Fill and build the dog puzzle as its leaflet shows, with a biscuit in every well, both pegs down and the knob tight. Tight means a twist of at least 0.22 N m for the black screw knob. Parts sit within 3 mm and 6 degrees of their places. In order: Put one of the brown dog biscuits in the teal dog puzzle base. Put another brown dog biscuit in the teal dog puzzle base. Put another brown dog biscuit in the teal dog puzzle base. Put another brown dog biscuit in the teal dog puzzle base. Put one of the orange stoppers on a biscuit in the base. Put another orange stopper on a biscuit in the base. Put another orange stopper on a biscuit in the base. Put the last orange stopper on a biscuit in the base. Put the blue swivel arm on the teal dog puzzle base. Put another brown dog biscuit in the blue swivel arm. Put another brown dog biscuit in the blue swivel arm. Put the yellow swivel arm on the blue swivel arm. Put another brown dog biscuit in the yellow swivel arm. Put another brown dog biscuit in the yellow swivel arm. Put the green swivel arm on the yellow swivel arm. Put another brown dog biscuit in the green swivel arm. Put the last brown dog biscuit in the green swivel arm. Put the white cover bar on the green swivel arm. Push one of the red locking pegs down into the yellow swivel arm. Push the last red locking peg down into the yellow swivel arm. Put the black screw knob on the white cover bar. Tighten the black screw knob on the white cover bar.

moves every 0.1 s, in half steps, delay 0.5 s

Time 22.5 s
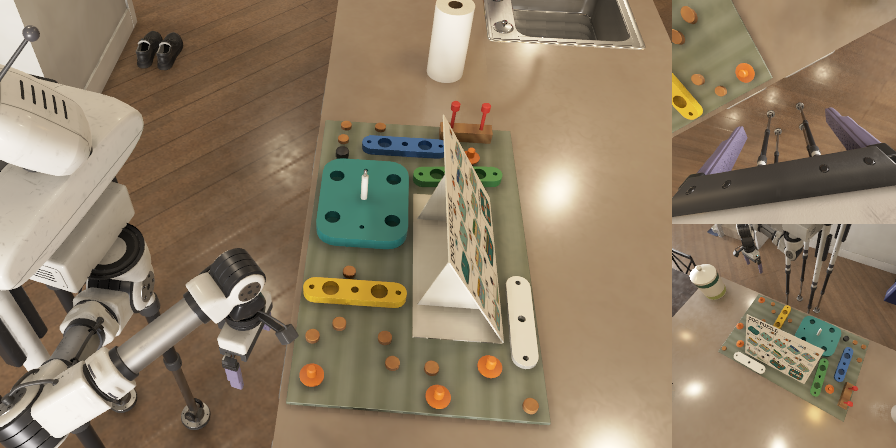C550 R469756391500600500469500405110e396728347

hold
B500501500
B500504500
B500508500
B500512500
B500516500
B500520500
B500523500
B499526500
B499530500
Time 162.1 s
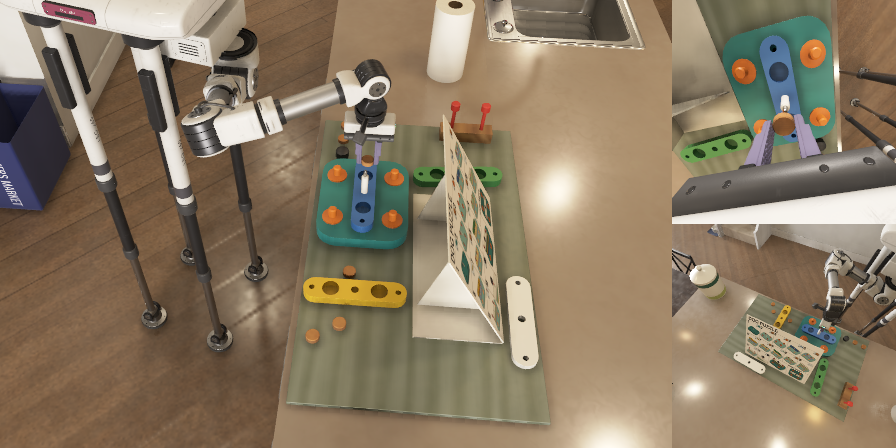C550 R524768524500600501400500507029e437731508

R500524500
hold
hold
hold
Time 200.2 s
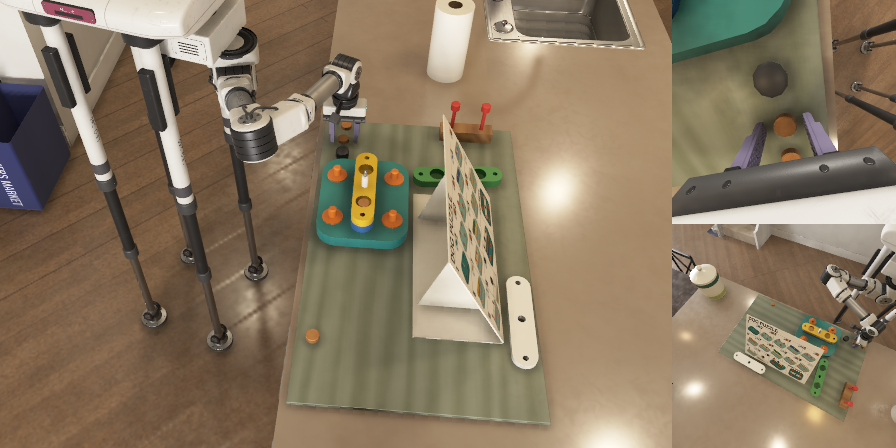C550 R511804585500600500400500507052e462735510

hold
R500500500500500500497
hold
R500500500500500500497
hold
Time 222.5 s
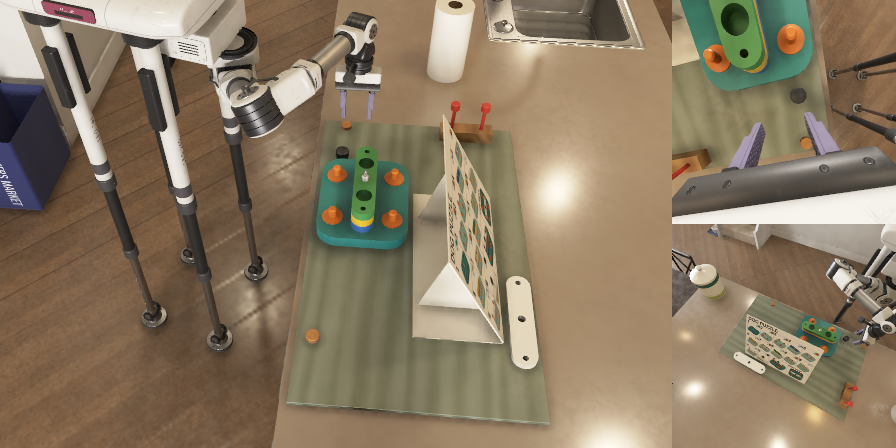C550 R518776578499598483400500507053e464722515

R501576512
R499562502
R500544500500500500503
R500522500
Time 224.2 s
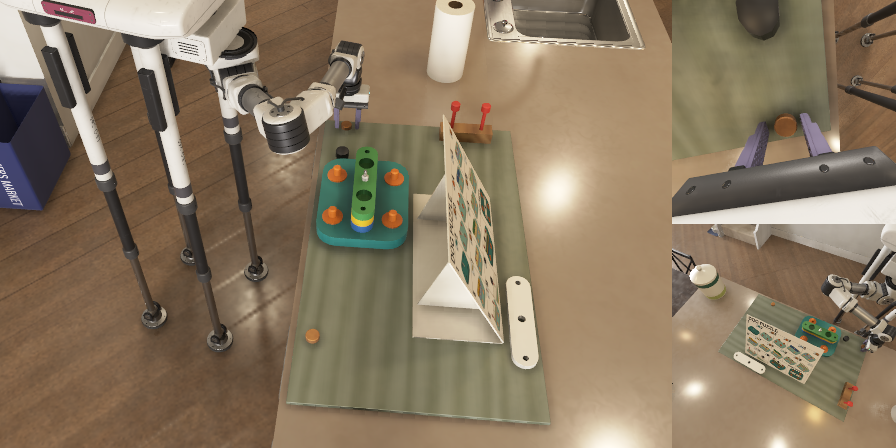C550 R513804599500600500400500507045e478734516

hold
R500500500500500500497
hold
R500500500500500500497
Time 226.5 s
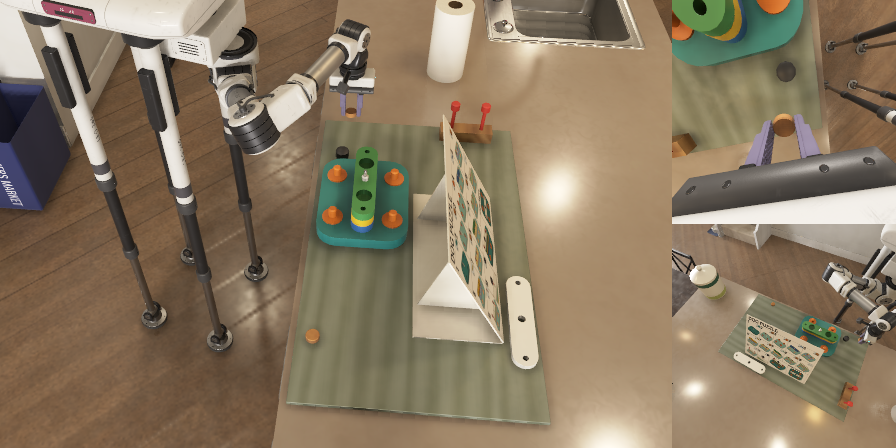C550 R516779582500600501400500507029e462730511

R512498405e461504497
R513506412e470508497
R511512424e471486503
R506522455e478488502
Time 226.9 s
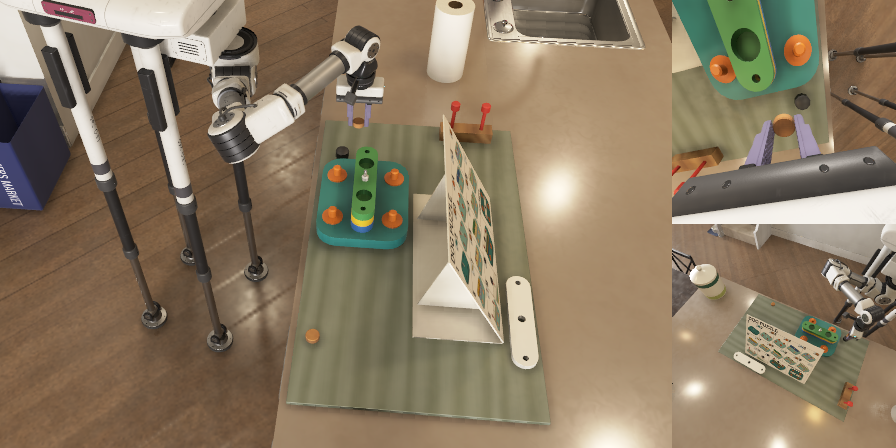C550 R520772562500600501400500507029e452734508

R502530483e491502500
R502522496
hold
hold
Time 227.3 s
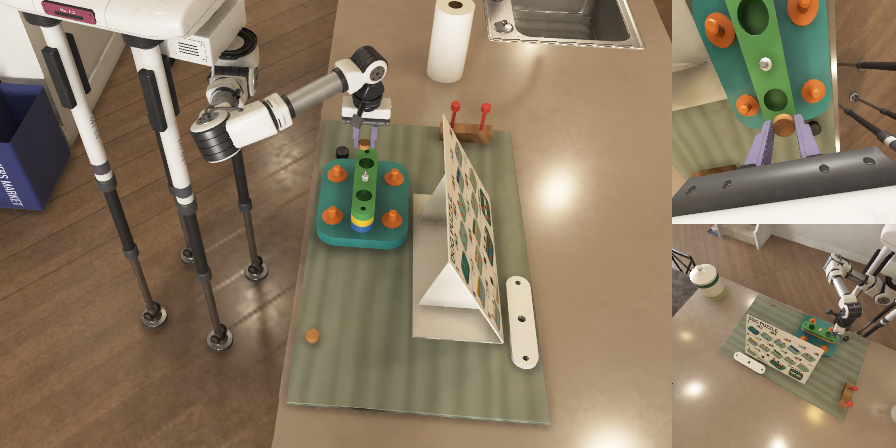C550 R523772542500600501400500507029e442733508

R500500500
hold
hold
hold
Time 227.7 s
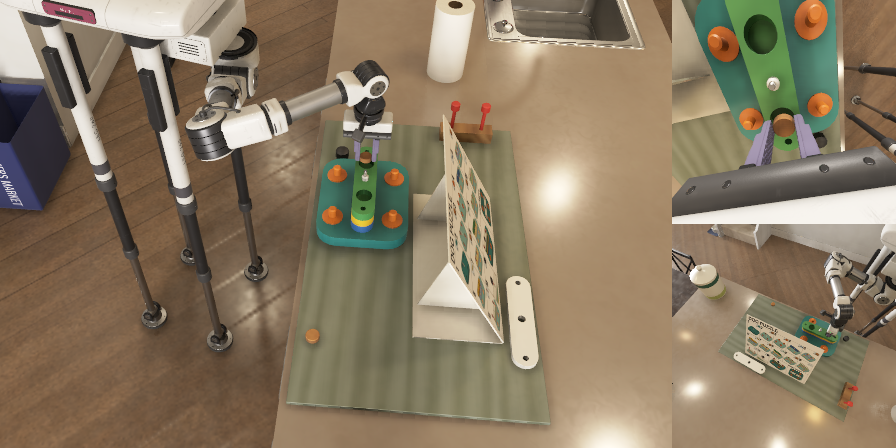C550 R524777538500600501400500507029e439732508

R500506500
R502514501
R504516500
R504514500
hold
R500502500
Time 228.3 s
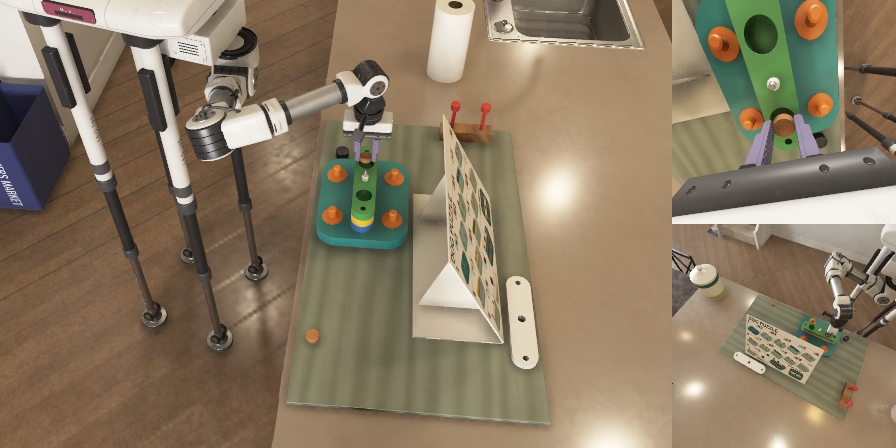C550 R524777538500600500400500507029e440732508

hold
hold
hold
R500500500502500501515
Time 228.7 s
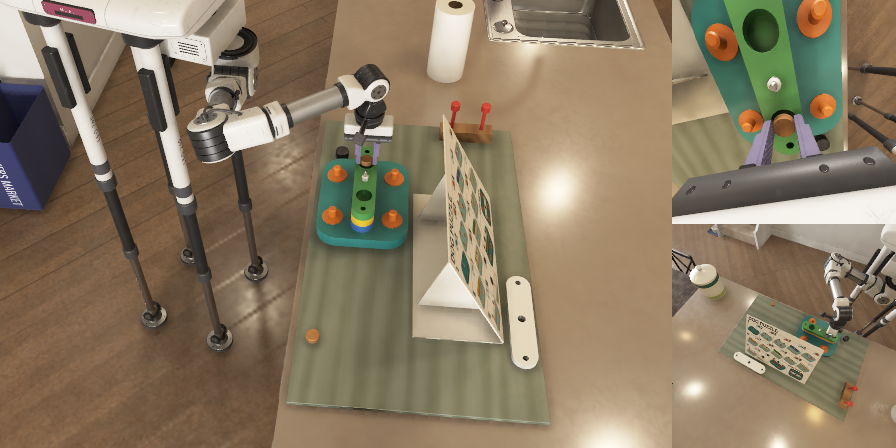C550 R524780538500600500400500507029e440733507

hold
R500500500500500500500
hold
hold
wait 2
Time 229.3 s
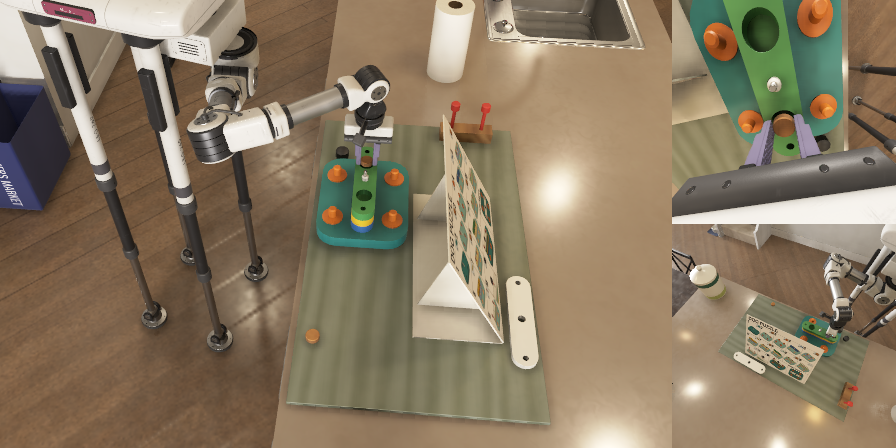C550 R524780538500600501400500507029e440734507

hold
R500478500
R499454497
R493442474
R489446449
R484468424
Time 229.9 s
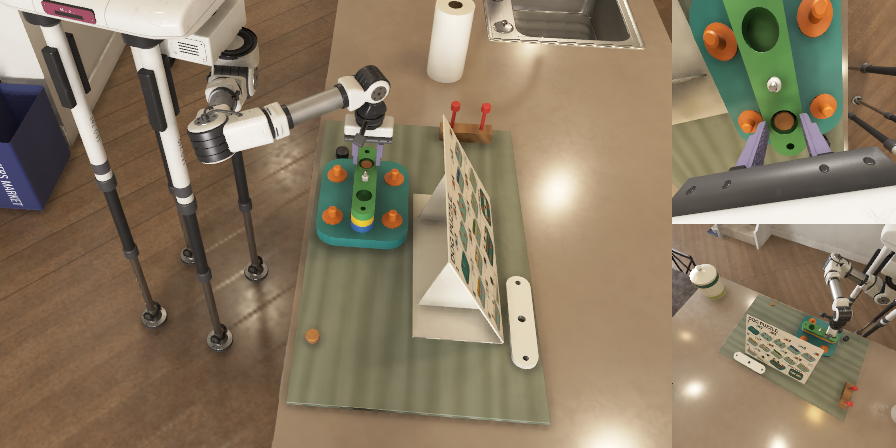C550 R524780538500600501400500507044e440734507

R483490409500500500504
R482502402
R480502401e470494505
R479502403e472478510
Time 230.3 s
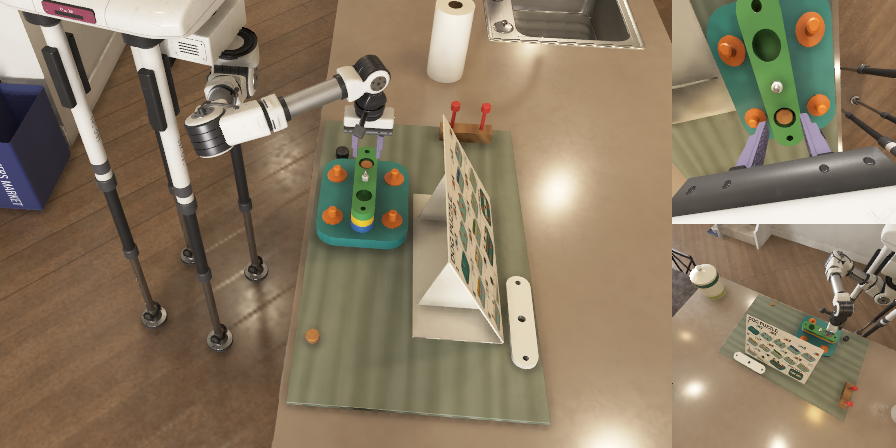C550 R523770534500600501400500507044e439730508

R477502402e479490505
R476508404
R475516405
R475522405
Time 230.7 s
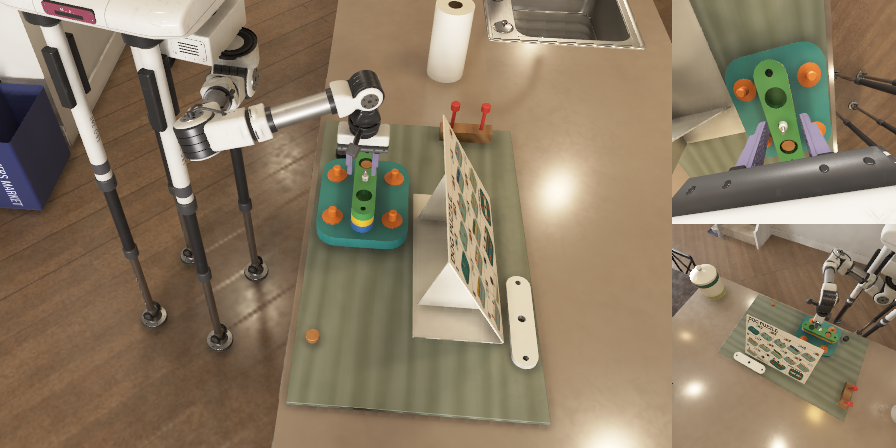C550 R520768514500600502400500507044e433732508

R475526407498500499503
R472526408
R469528409
R469528409
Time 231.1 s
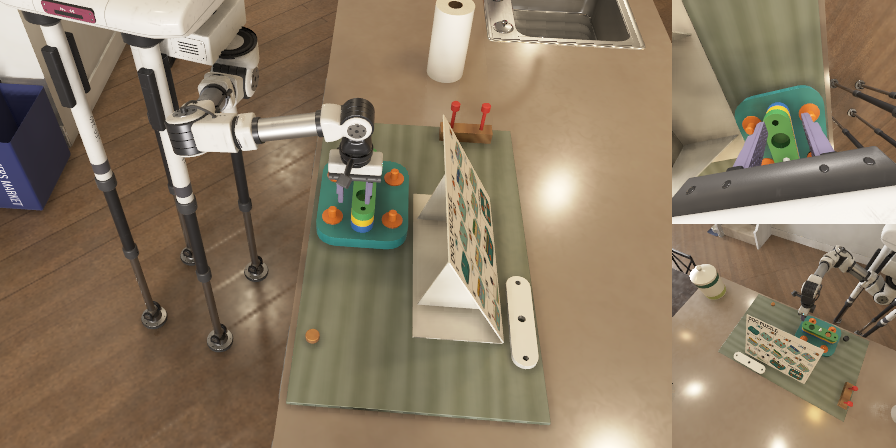C550 R515769493500600501400500507048e429731509

R471530410499500502496
R471530410
R470530412
R469528409498500499506
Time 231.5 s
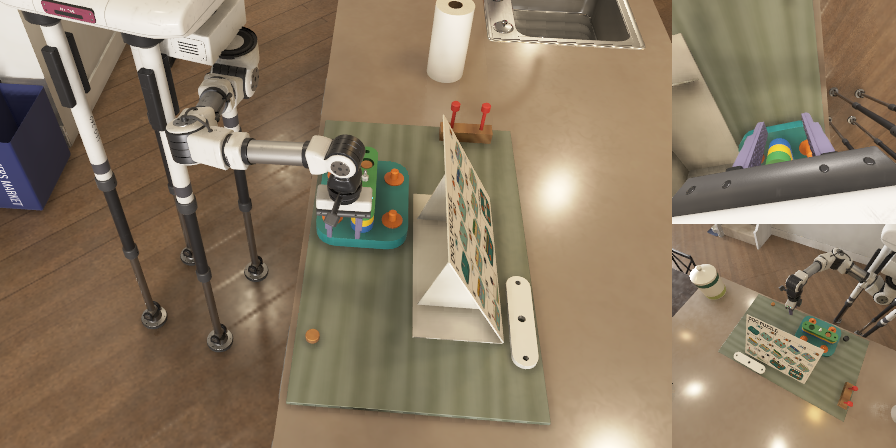C550 R509774472500600501400500507051e428735508

R467530408
R471536414
R475546423
R486560454
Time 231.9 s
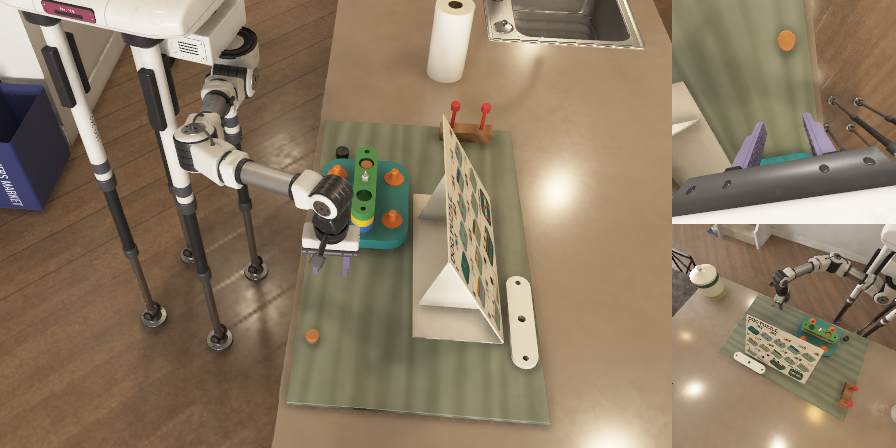C550 R502781452500600502400499507051e432739506

R495570484497500501504
R499562497
R500546500498500499497
R503524499
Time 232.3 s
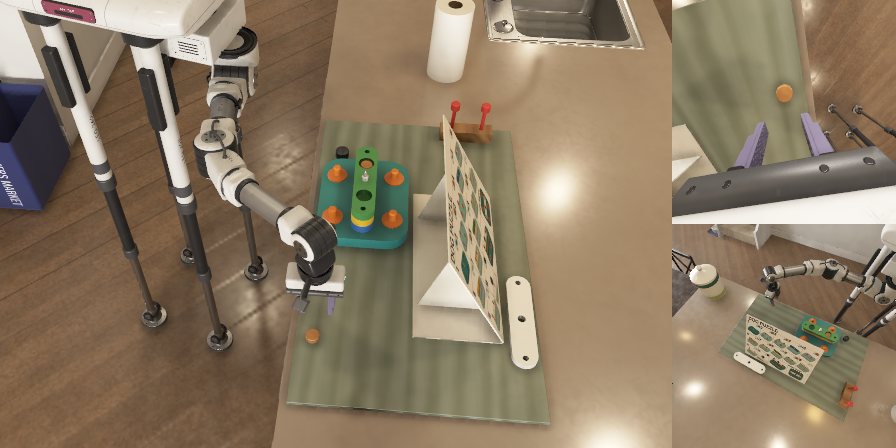C550 R495788433500600502400500507047e441743505

R503508499500500500500
R500500500500500500507
hold
hold
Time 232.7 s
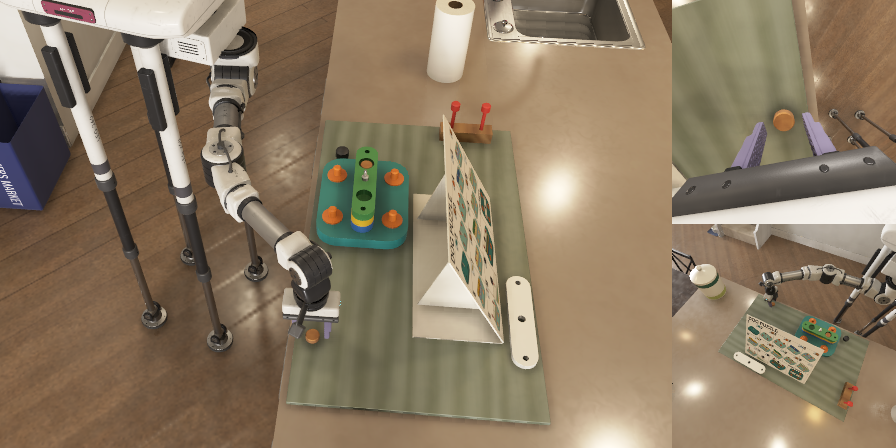C550 R494802429500600501400500507051e445750504

hold
hold
hold
R500500500500500500497
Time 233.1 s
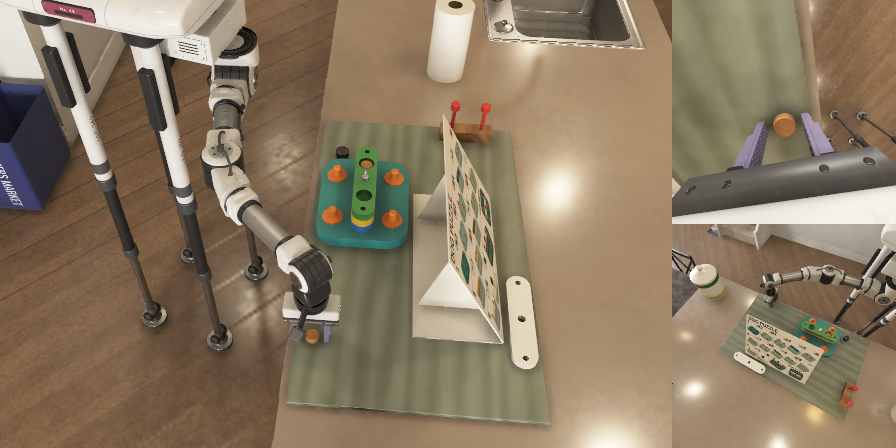C550 R494804429500600501400500507048e444751504

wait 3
R500500500500500500497
hold
R500500500500500500497
hold
R500500500500500500497
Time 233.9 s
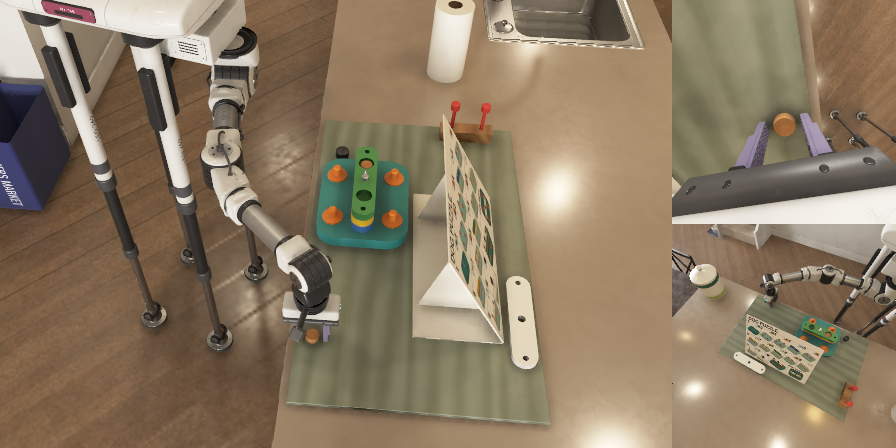C550 R494804429500600501400500507045e444751504

hold
R500500500500500500497
hold
R500500500500500500497
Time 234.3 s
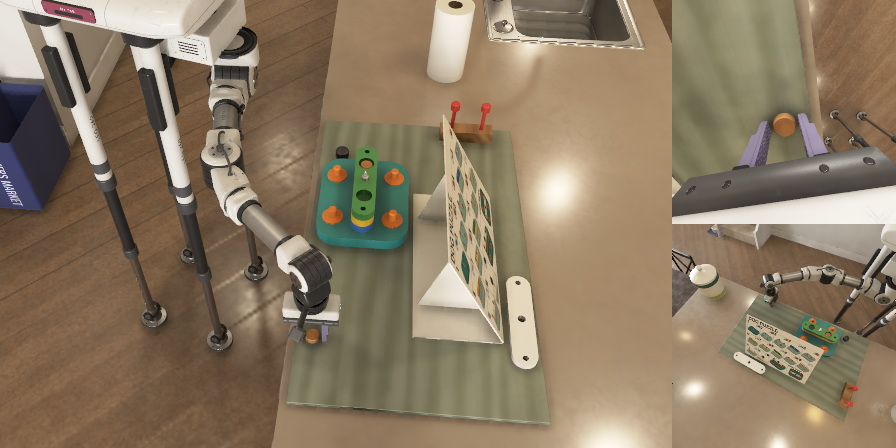C550 R494804429500600501400500507039e444751504

hold
R500500500500500500497
hold
hold
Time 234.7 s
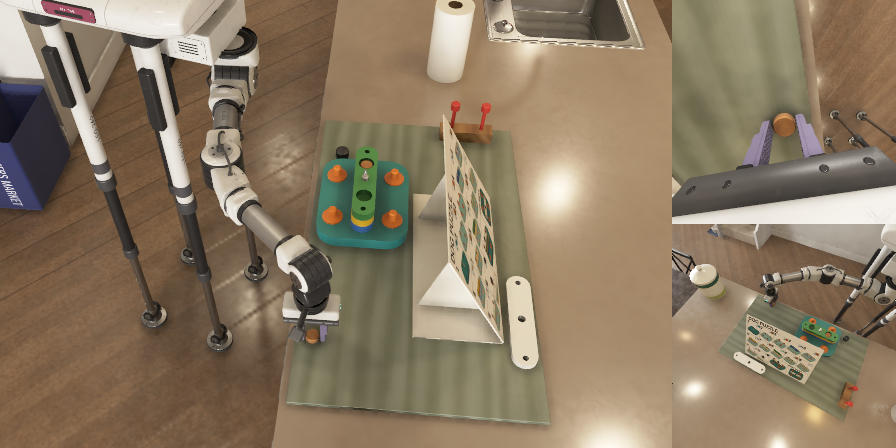C550 R494804429500600501400500507033e444751504

R500500500500500500497
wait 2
R500476500
R503450504
R509434521
R519434542
R524444565
R529456581
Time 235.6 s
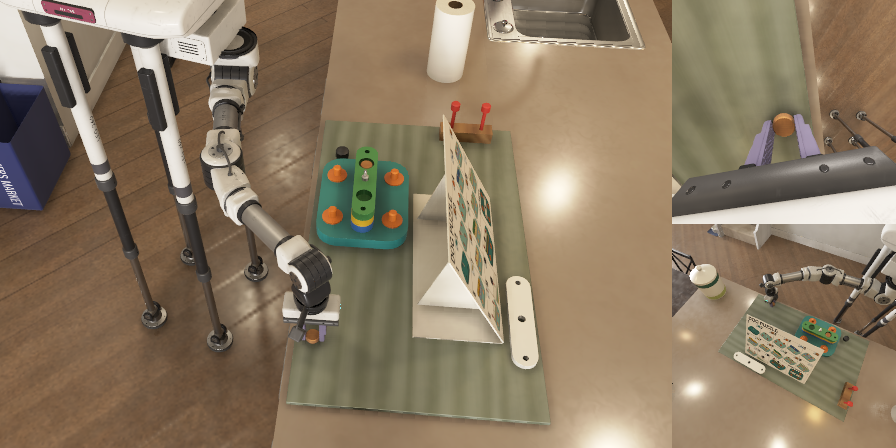C550 R494804429500600501400500507029e444751504

R532464585
R536464582
R535464584
R534462586
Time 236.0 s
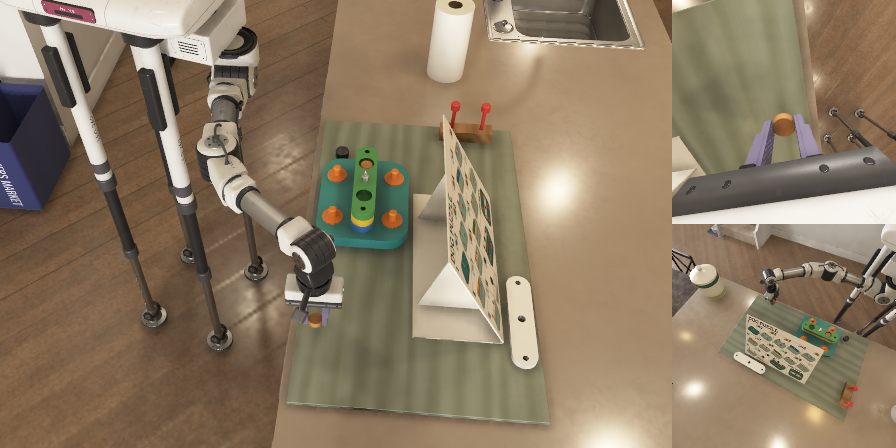C550 R496791434500600500400500507029e441745505

R531462587
R532462585
R531468587
R532474589
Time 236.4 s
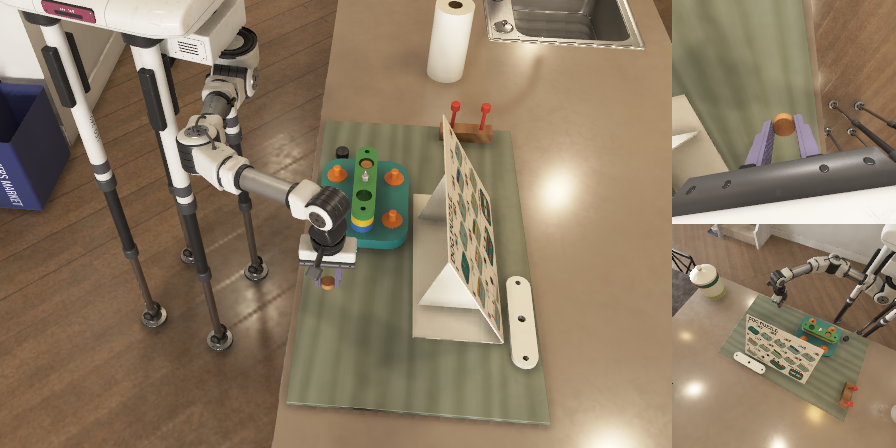C550 R503782452500600500400500507029e432740506

R531484591
R532490594
R532498594
R530502593
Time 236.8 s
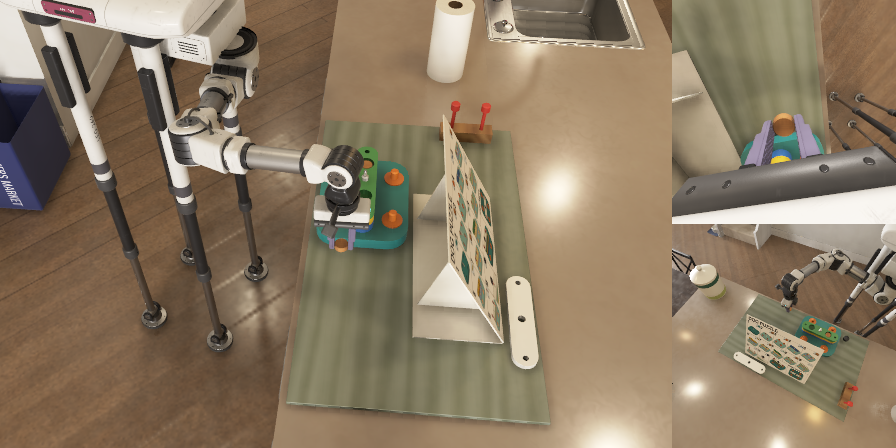C550 R510774470500600500400500507029e429735507

R527506587
R522510573
R513522543
R505530516
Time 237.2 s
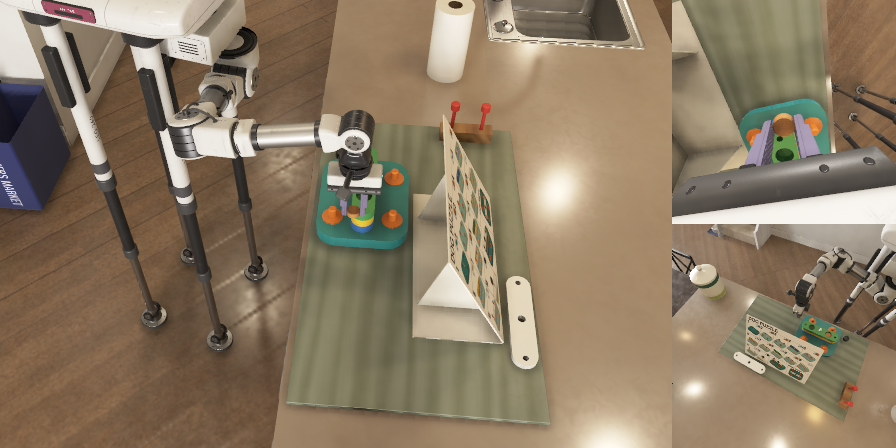C550 R516770490500600500400500507029e430732508

R501522503
R500508500
hold
hold
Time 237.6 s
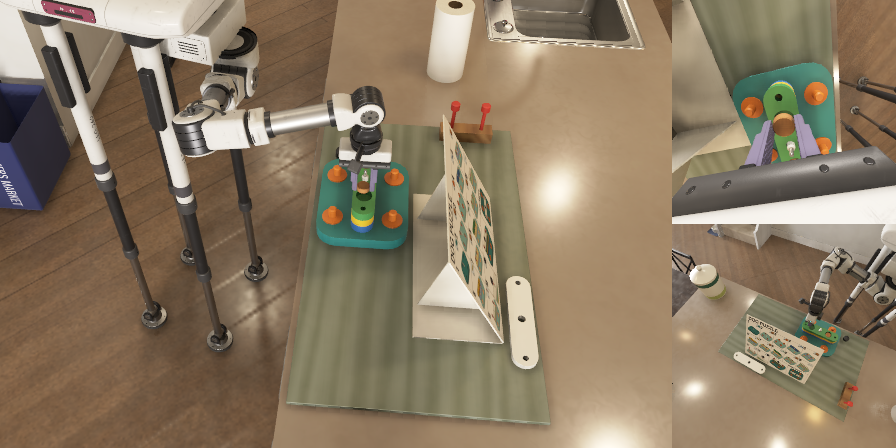C550 R522771509500600500400500507029e433730508

hold
R500508500
R500518500
R500522500
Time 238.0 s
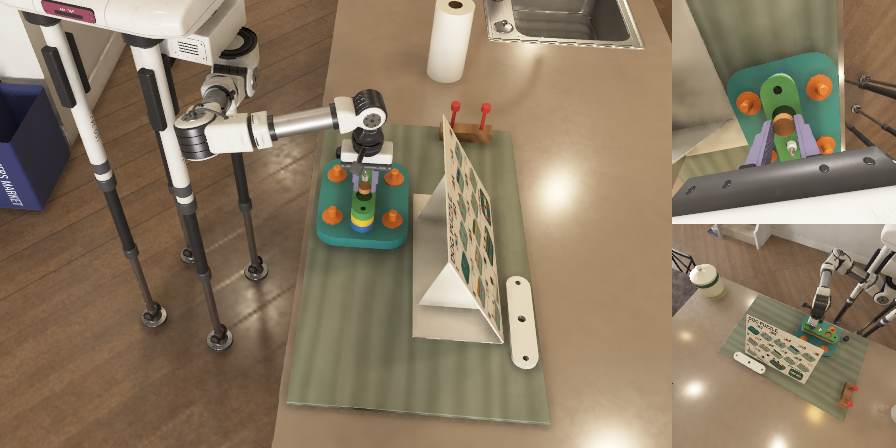C550 R522776511500600501400500507029e433732508

R499520502
R499512502
hold
hold
hold
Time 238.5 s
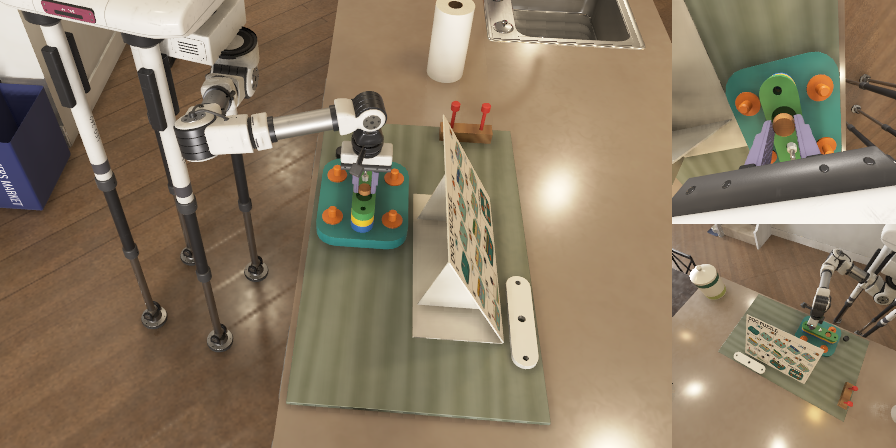C550 R522777511500600501400500507029e433733508

hold
R500500500500500500515
hold
hold
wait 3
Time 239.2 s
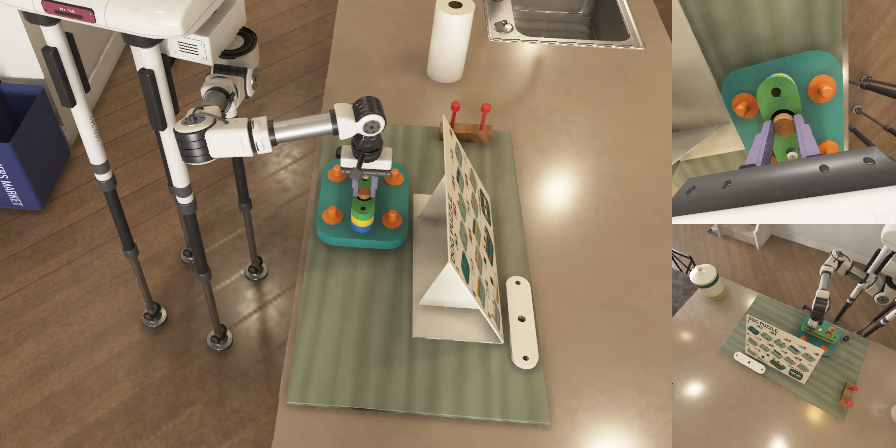C550 R522780512500600501400500507029e433735507

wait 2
R498480499500500500509
R498460499500500500518
R500454500
R502458501
R500474500
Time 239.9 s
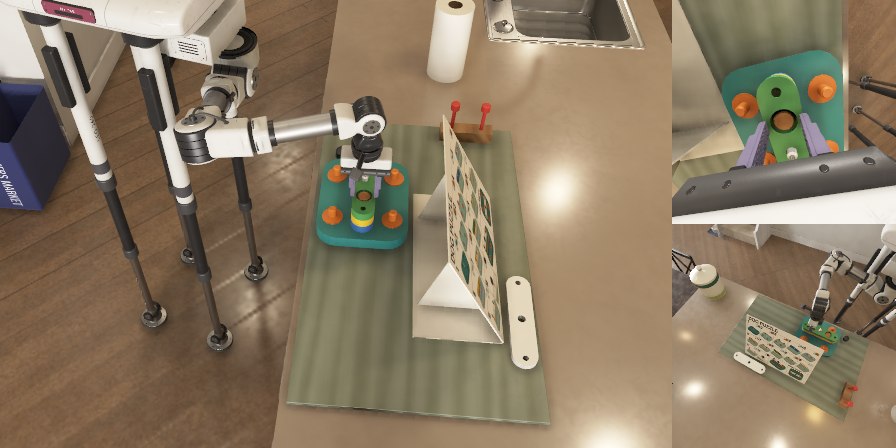C550 R522780512500600501400500507044e433735507

hold
hold
hold
hold
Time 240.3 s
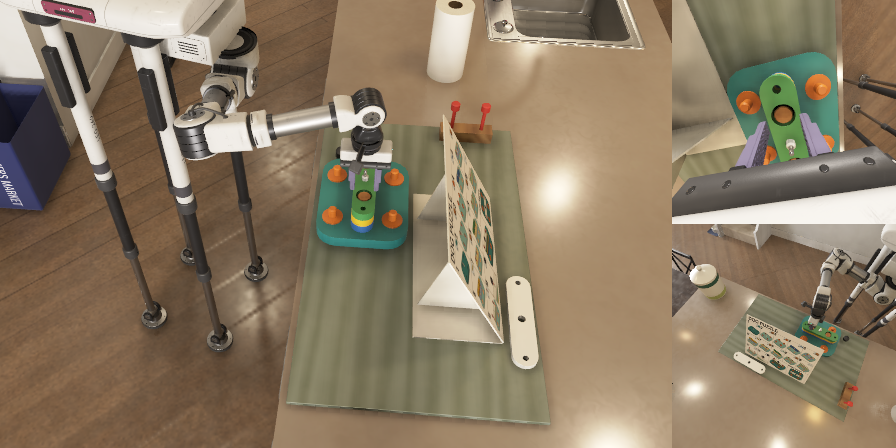C550 R522773511500600501400500507044e433731508

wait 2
B501497500
B502494500
B503491500
B504488500
B505485500
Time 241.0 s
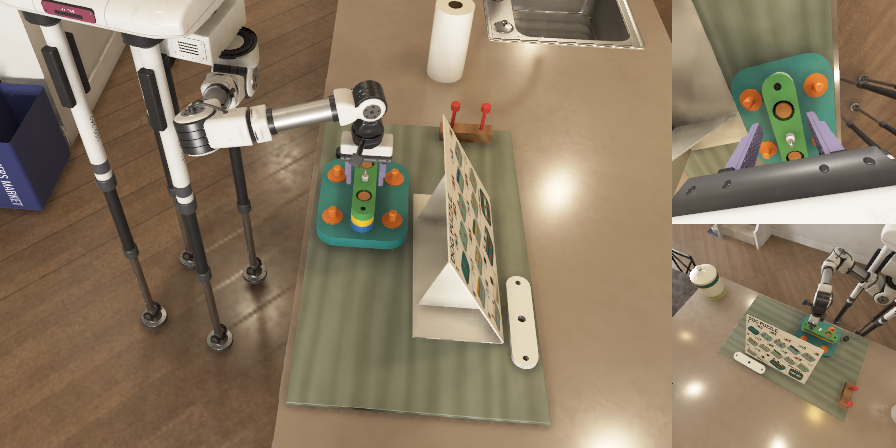C550 R522770511500600501400500507062e433730509

B506482500
B507480500
B508477500
B508475500
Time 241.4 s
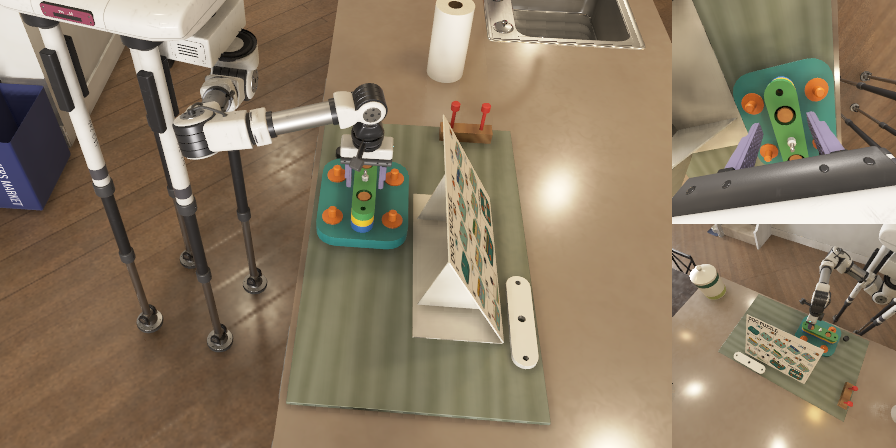C550 R522770508500600501400500507062e433730506

B509472500
B510470500
B511467500
B512465500
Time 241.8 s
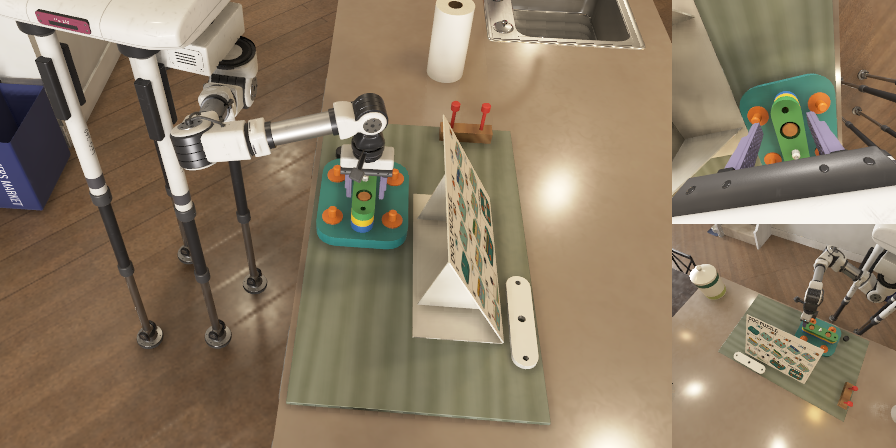C550 R522770501500600501400500507062e433730498

B513464500
B513462500
B513461500
B513459500
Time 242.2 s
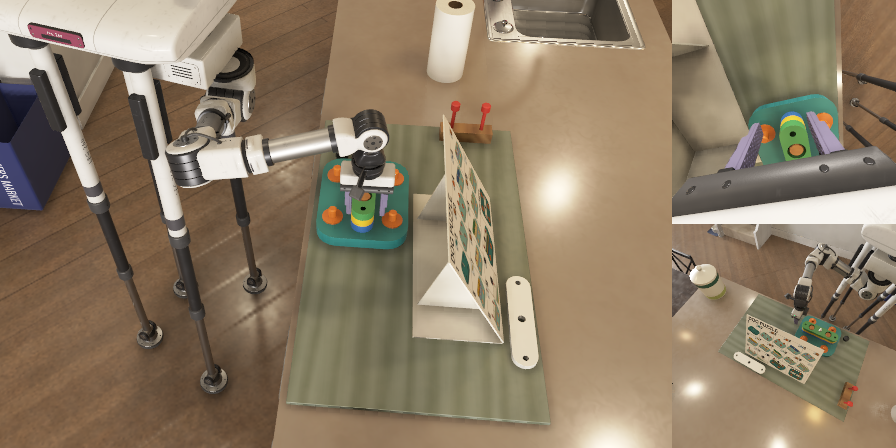C550 R522770487500600501400500507062e433730486

B514458500
B515457500
B515456500
B515455500
